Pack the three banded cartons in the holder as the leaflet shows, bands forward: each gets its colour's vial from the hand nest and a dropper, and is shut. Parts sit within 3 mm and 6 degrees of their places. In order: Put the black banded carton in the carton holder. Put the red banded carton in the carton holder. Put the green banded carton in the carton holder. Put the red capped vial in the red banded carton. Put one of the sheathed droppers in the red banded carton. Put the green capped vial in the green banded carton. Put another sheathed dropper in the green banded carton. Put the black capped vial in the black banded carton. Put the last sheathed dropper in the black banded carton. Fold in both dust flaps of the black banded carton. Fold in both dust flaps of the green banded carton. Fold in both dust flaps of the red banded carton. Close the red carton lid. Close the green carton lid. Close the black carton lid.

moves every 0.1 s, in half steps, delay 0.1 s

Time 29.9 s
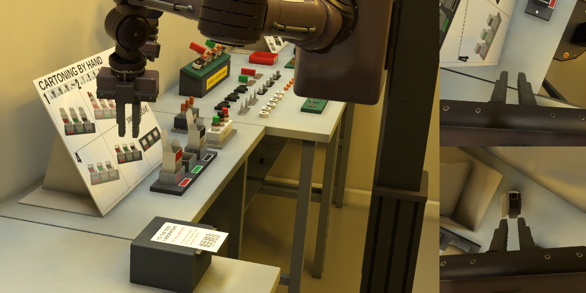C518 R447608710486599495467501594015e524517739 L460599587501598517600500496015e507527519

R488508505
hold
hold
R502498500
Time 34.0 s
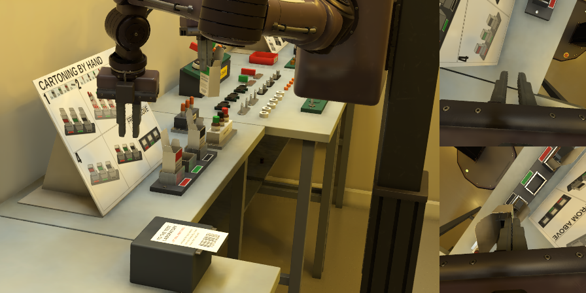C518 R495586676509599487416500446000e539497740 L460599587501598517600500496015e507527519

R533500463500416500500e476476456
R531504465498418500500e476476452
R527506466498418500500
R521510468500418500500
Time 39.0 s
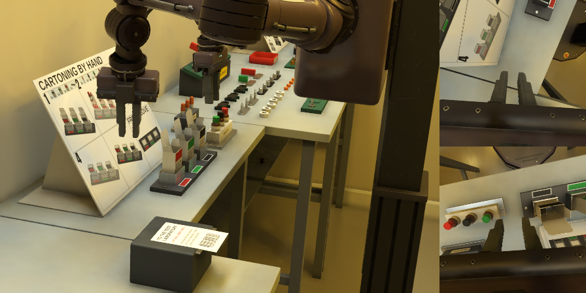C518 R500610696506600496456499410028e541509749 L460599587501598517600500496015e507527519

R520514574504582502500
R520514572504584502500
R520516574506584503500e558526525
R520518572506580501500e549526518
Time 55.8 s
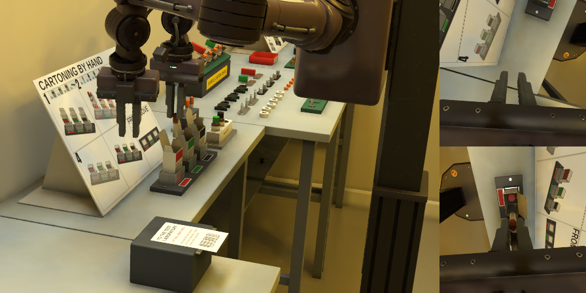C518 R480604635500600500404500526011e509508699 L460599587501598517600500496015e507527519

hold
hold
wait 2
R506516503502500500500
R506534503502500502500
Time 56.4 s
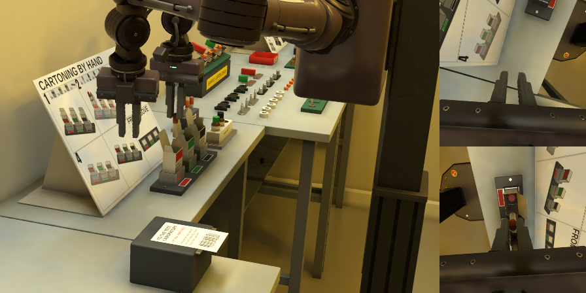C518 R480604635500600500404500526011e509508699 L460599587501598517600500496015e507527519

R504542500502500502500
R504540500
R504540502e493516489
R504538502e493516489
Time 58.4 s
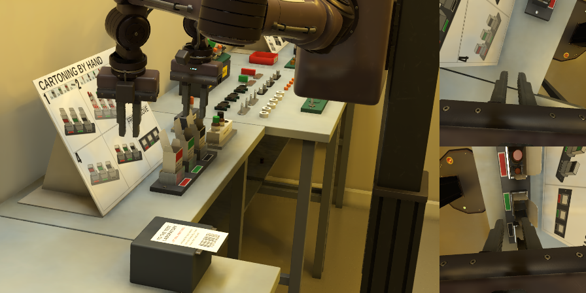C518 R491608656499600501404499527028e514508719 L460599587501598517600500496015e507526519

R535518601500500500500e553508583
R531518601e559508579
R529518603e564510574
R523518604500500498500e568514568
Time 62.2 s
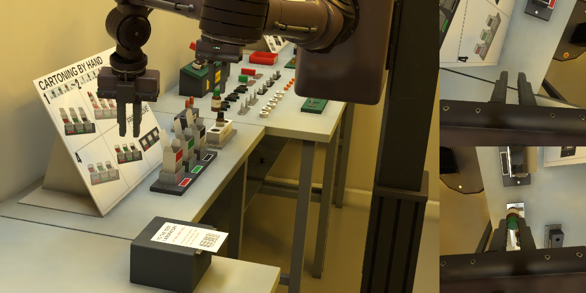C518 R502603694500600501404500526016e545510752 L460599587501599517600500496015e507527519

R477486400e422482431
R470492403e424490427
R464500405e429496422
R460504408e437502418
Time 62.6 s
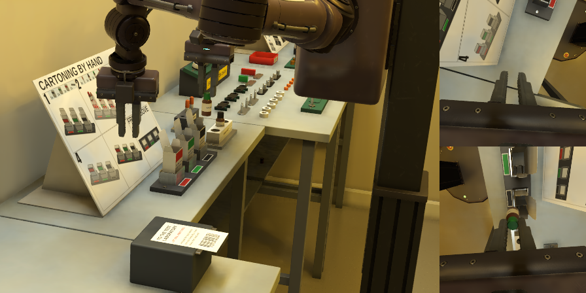C518 R495600672500600500404500526016e528505736 L460599587501598517600500496015e507526519

R461506420
R464508435
R474508454
R484504473
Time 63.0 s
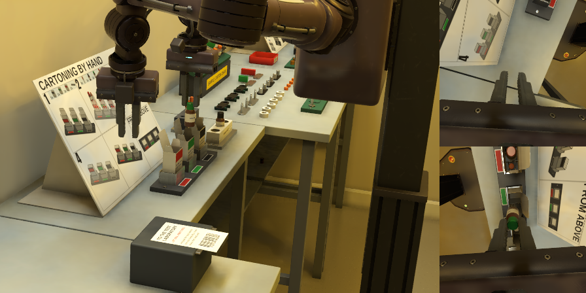C518 R486602655501600500404501526016e516506720 L460599586501598517600500496015e507527519

R493502487
hold
hold
hold
R502516502
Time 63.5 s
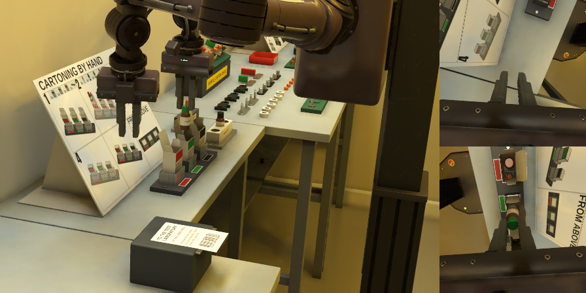C518 R484603652500600500404500526016e514507715 L460599587501598517600500496015e507527519

R502532502
R502538502
R504540502
R504540502e489518489
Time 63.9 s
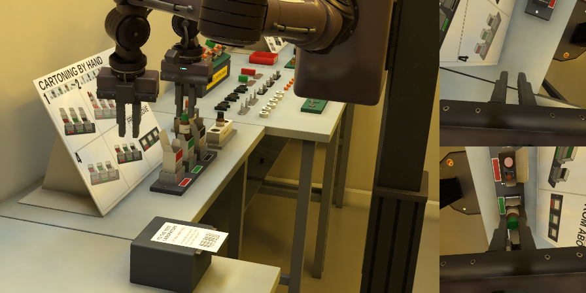C518 R484609652500600500404500526016e512510715 L460599587501598517600500496015e507527519

R504538502500500500500
R504532502
R504526500500500500510
R502514502500500500503
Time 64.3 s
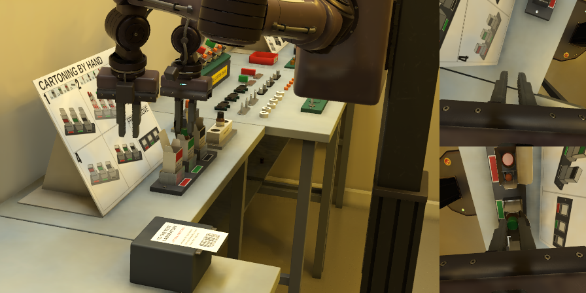C518 R485618652501600500404501526016e510515714 L460599587501598517600500496015e507527519

hold
hold
hold
hold
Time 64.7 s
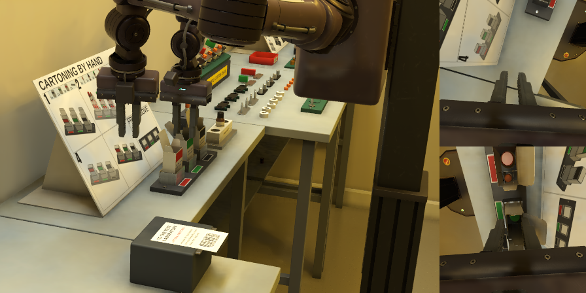C518 R484620652501600500404501526026e509516713 L460599587501598517600500496015e507527519

hold
hold
hold
R502470502
R503442506500500500504
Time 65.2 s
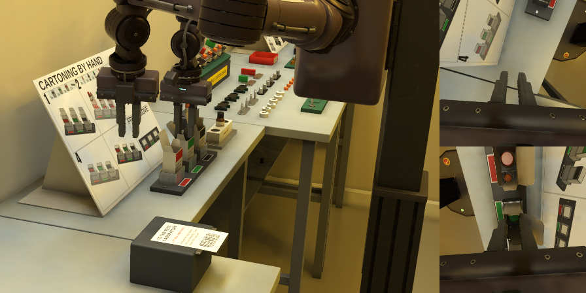C518 R484620652501600500404501526019e509516713 L460599587501598517600500496015e507527519

R503432532
R502438564e540460552
R500468590
R499500604
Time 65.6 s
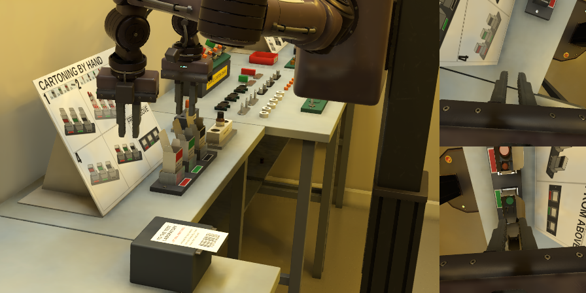C518 R484606659501600500404501526019e515508721 L460599586501598517600500496015e507527519

R499516608500500500500
R499518608e545506560
R499516608e547504554
R501514606e548506550
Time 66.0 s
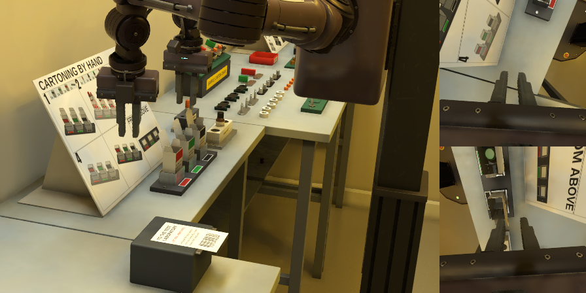C518 R483609686501600500404501526023e529509739 L460599587501598517600500496015e507527519

R501516608
R498516610
R498516610e544534546
R499516608e543530540
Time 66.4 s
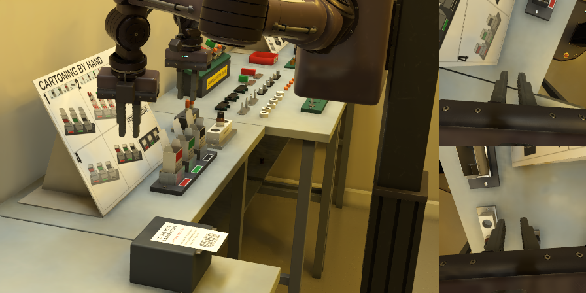C518 R483612707501600500404501526023e537511747 L460599587501598517600500496015e507527519

R501516608e538522529
R499514606502500502500e534530527
R500514598
R501512586
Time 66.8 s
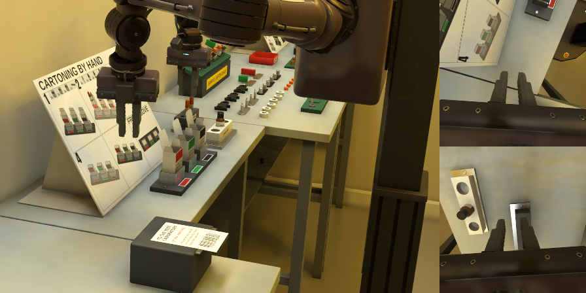C518 R482616731500600500404500526023e546518755 L460599587501598517600500496015e507527519

R501510562
R501506538
R500500518500500500500
R502498504
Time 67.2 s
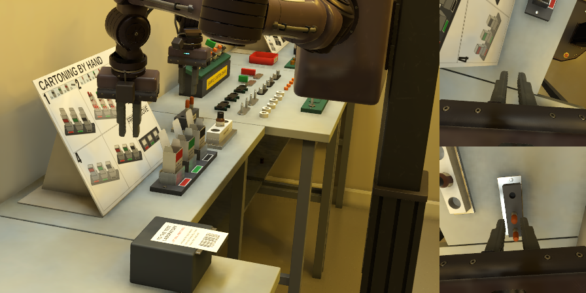C518 R482618746500600500404500526023e550521758 L460599587501598517600500496015e507527519

hold
hold
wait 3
R500498498
hold
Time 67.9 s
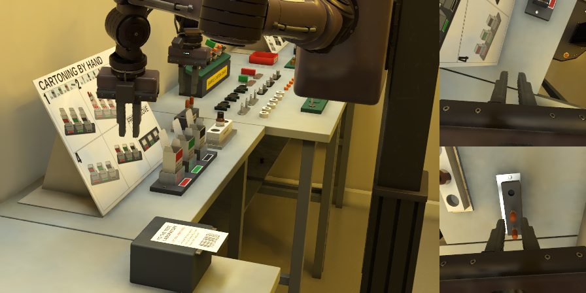C518 R482618746500600500403500526023e550521758 L460599587501598517600500496015e507527519

hold
hold
R504518500
R504534500e488528501
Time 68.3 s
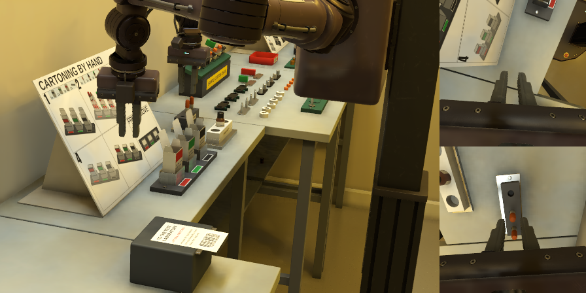C518 R481618746500600500403500526023e550521757 L460599587501598517600500496015e507527519

R502534500
R502524500
R502510498
hold
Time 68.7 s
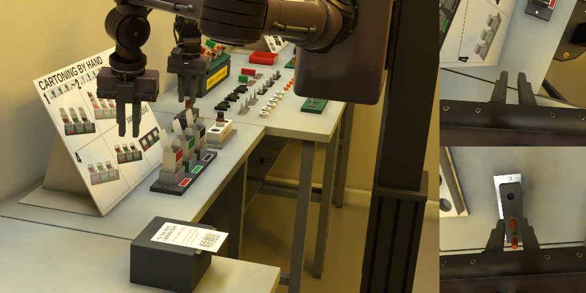C518 R481625746500600500404500526023e548525758 L460599587501599517600500496015e507527519

hold
R502498500500500500485
hold
R502500500
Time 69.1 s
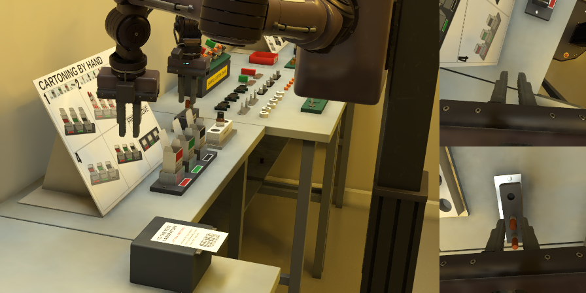C518 R481625746500600500404500526023e548525758 L460599587501598517600500496015e507527519

hold
hold
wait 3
R502472498
R505442494
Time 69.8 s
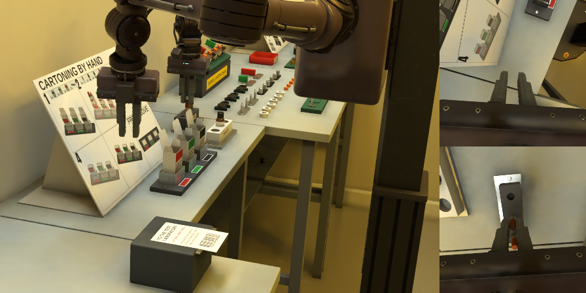C518 R482625746500600500403500526011e548525758 L460599587501598517600500496015e507527519

R515430469
R527434442
R535450421
R540468407
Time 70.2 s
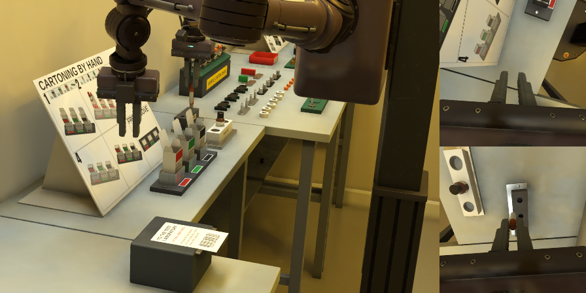C518 R485610738500600500404500526011e553521759 L460599587501598517600500496015e507527519

R539478401e489480491
R533480398e474464480
R527482394e462464475
R521484393e452474470
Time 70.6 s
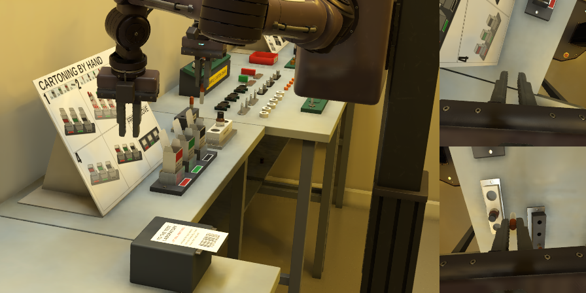C518 R493605715500600500404500526011e551516757 L460599587501599517600500496015e507527519

R513486393e441480463
R505488392e432482454
R497492393e427482443
R491496393e428470428
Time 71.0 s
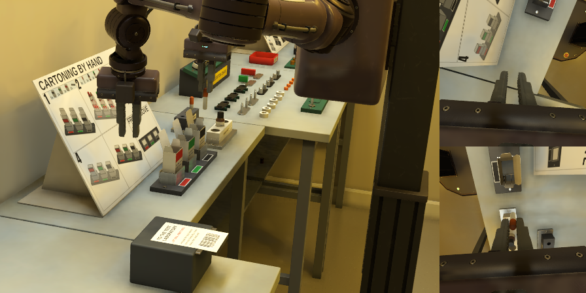C518 R495603691500600500404500526011e539511749 L460599587501598517600500496015e507527519

R483498394e431472420
R479498398e433490420
R474500407e440502425
R473502421e452504432
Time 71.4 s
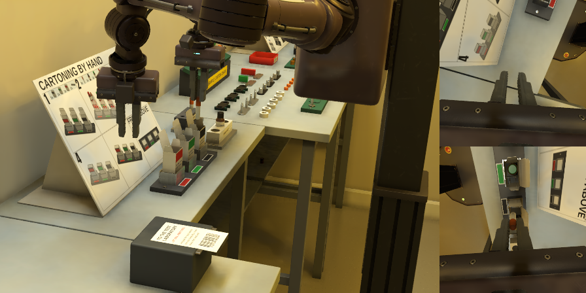C518 R490603668501600501404500526011e523506731 L460599586501598517600500496015e507527519

R481504444
R489502467
R495500486
hold
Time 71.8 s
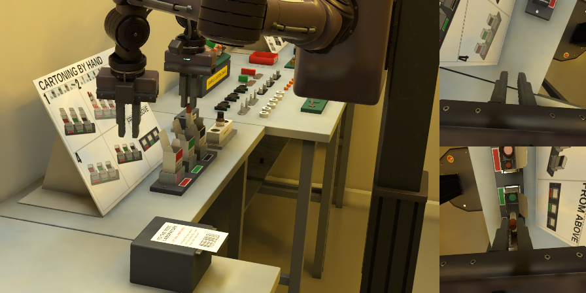C518 R486603657501600500403501526011e516507720 L460599587501598517600500496015e507527519

hold
hold
hold
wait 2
R504498504
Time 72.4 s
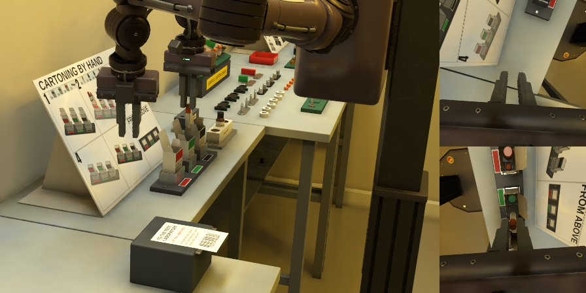C518 R486603657500600500403500526011e515507719 L460599587501598517600500496015e507527519

hold
hold
hold
R504516500502500500500
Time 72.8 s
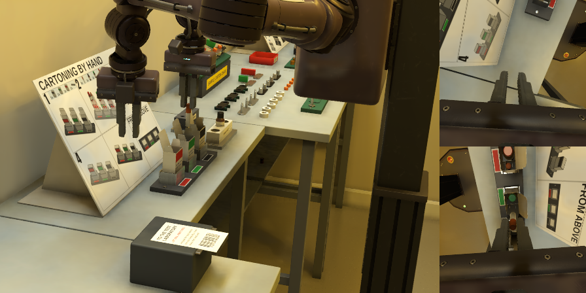C518 R486603657500600500403500526011e516507720 L460599587501598517600500496015e507527519

R504534500
R504542500
R502542502
R504540502
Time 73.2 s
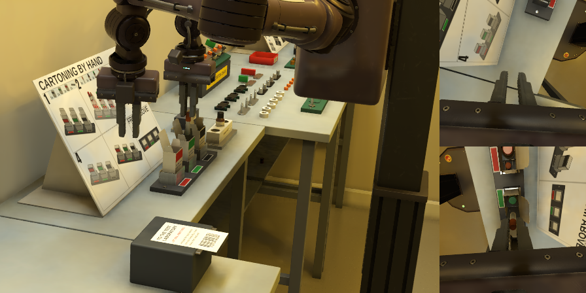C518 R486610657500600501403500526011e513510718 L460599587501598517600500496015e507527519

R504538500500500500500
R502534500
R502528502500500500504e493512491
R502514502
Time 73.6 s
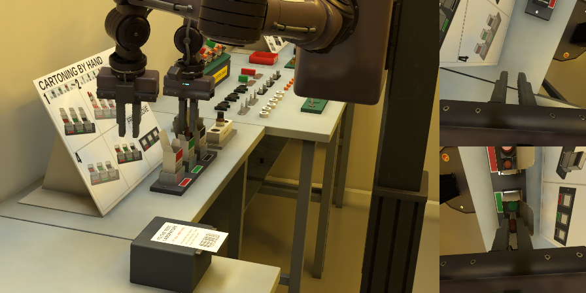C518 R486618657501600501404500526011e511515717 L460599587501598517600500496015e507527519

R504504502
hold
hold
hold
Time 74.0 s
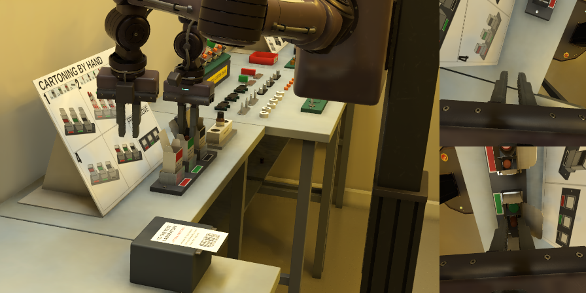C518 R486621657501600501403500526015e511516717 L460599587501598517600500496015e507527519

hold
hold
R502472500
R503444506500500500513
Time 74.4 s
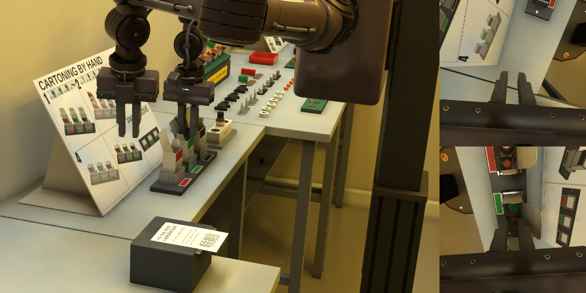C518 R486621657501600501404500526015e511516717 L460599587501598517600500496015e507527519

R513436533
R523444562
R529464585e554476571
R532484597e560486575
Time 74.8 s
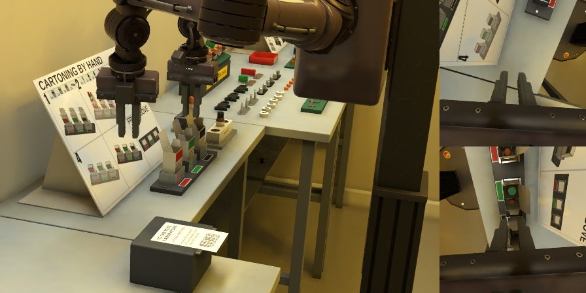C518 R488608664501600501404500526015e517509725 L460599586501598517600500496015e507527519

R533498601500500500500e564498576
R533506601e568508574
R534514599500500500500e570514568
R534520597e573518563
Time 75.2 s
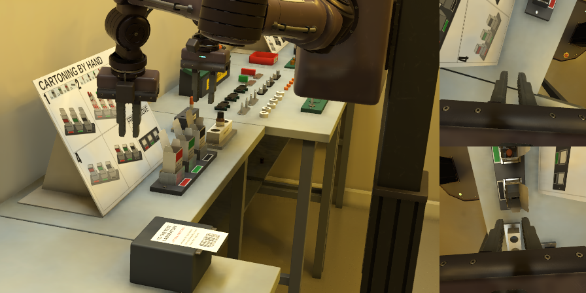C518 R495607686500600500404500526028e532508742 L460599587501598517600500496015e507527519

R534526597e572524554
R532528595e570532548
R529530585e565530540
R524528572e554526529
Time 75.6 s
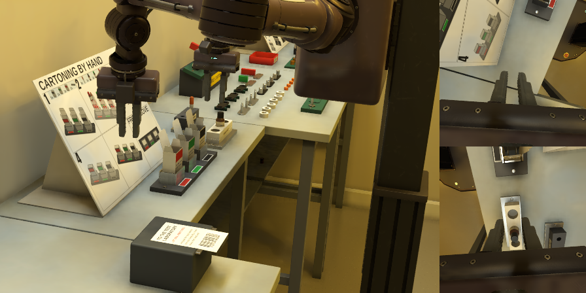C518 R502613707500600500403500526028e549514755 L460599587501598517600500496015e507527519

R518522552e538528521
R513516533e527528516
R508508519500500500500
hold
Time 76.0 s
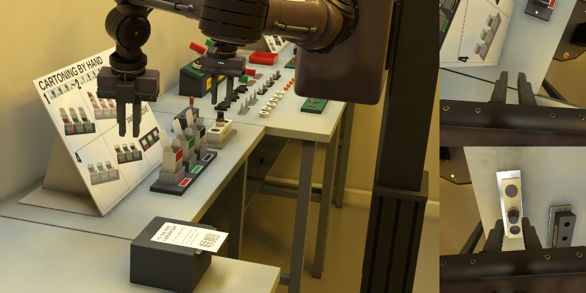C518 R506618720500600500403500526028e559520761 L460599587501598517600500496015e507527519

hold
hold
hold
hold
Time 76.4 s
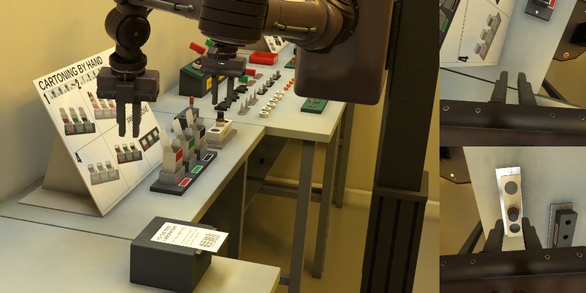C518 R506618720500600500403500526028e560521761 L460599587501598517600500496015e507527519

R500498498
hold
hold
hold
R504516500
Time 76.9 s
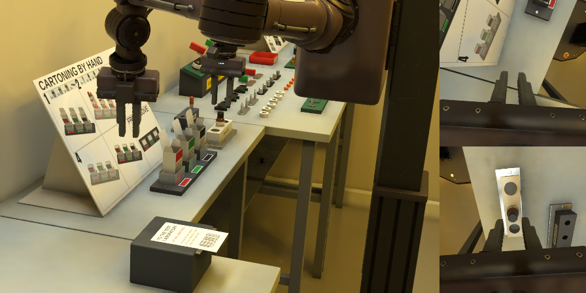C518 R505618720500600500403500526028e560521761 L460599587501598517600500496015e507527519

R504532500e488522501
R502532500e490526503
R502522500
R502510500
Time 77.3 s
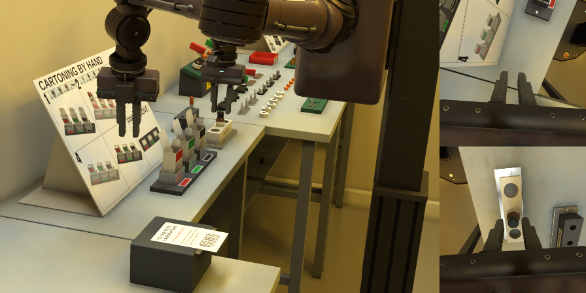C518 R505624720500600500403500526028e559524761 L460599587501598517600500496015e507527519

hold
hold
R502500500500500502484
hold
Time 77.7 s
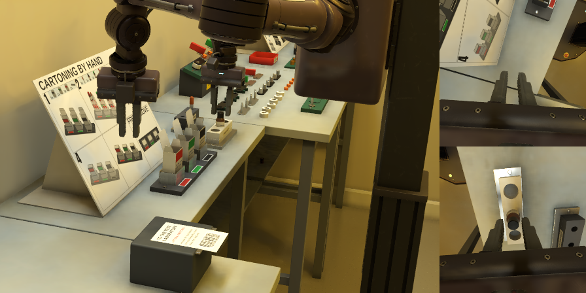C518 R506625720500600500403500526028e558525761 L460599587501598517600500496015e507526519

hold
hold
hold
hold
